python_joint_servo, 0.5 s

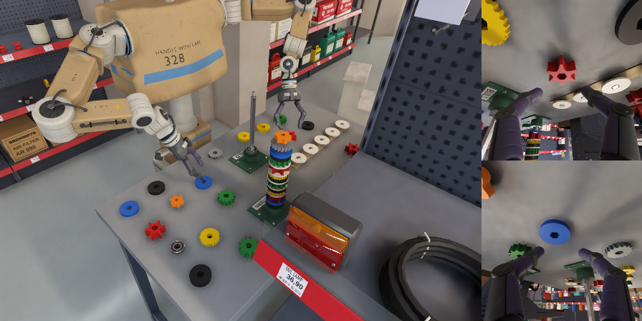R joints 62 54 -81 127 -56 -29 6, 347 -182 55, 31 39 -87, -78 62 0, 53, tips 0 -36 146, 0 34 146. L joints 97 52 -124 119 -34 -22 18, 409 236 63, 39 -30 -87, 61 79 0, 60, tips 0 39 146, 0 -38 147. Torso joints 585. Base. Camera 987 -646 754, -53 55 -65, 71 70 1
right.servo_j([1.079, 0.936, -1.414, 2.225, -0.982, -0.515, 0.110])
right.gripper.move(0.053)
right.move_thumb(0.000, -0.036, 0.146)
right.move_index(0.000, 0.034, 0.146)
left.servo_j([1.686, 0.909, -2.160, 2.085, -0.590, -0.380, 0.311])
left.gripper.move(0.060)
left.move_thumb(0.000, 0.039, 0.146)
left.move_index(0.000, -0.038, 0.147)
torso.move(0.585)
base.move(0.000, 0.000, 0.000)

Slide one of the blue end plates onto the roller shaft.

right.servo_j([1.011, 0.931, -1.420, 2.074, -0.873, -0.444, -0.122])
right.gripper.move(0.074)
right.move_thumb(0.000, -0.045, 0.146)
right.move_index(0.000, 0.045, 0.146)
left.servo_j([1.686, 0.910, -2.160, 2.085, -0.590, -0.381, 0.311])
left.gripper.move(0.061)
